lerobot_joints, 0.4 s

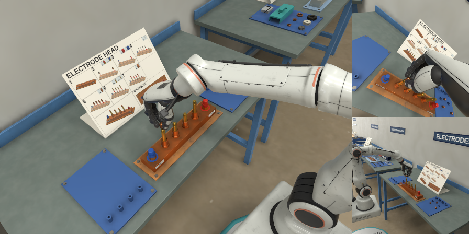R joints -14 -13 118 -18 44 0, 548 131 163, 1 0 -100, 99 12 1, 6, tips 21 53 176, 34 81 178, 9 80 178, -14 61 79, -31 59 72. Torso joints 408. Base. Camera 46 449 826, 54 -41 -73, -66 -75 -7
{"j1.pos": -14.4, "j2.pos": -12.6, "j3.pos": 118.0, "j4.pos": -18.3, "j5.pos": 43.6, "j6.pos": 0.2, "grip.pos": 4, "thumb_x.pos": 21.2, "thumb_y.pos": 53.3, "thumb_z.pos": 176.4, "index_x.pos": 33.8, "index_y.pos": 81.0, "index_z.pos": 178.3, "middle_x.pos": 9.1, "middle_y.pos": 79.7, "middle_z.pos": 178.0, "ring_x.pos": -14.2, "ring_y.pos": 60.7, "ring_z.pos": 79.4, "little_x.pos": -30.9, "little_y.pos": 58.9, "little_z.pos": 72.3, "t1.pos": 407.8, "forward.pos": 0.0, "left.pos": 0.0, "turn_left.pos": 0.0}

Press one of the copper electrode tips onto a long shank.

{"j1.pos": -13.2, "j2.pos": -12.4, "j3.pos": 119.1, "j4.pos": -14.7, "j5.pos": 41.7, "j6.pos": -1.7, "grip.pos": 0, "thumb_x.pos": 22.1, "thumb_y.pos": 60.0, "thumb_z.pos": 174.3, "index_x.pos": 32.9, "index_y.pos": 77.0, "index_z.pos": 177.1, "middle_x.pos": 8.9, "middle_y.pos": 76.4, "middle_z.pos": 176.7, "ring_x.pos": -14.4, "ring_y.pos": 61.1, "ring_z.pos": 78.7, "little_x.pos": -30.3, "little_y.pos": 58.9, "little_z.pos": 72.5, "t1.pos": 407.8, "forward.pos": 0.1, "left.pos": -0.2, "turn_left.pos": 0.0}
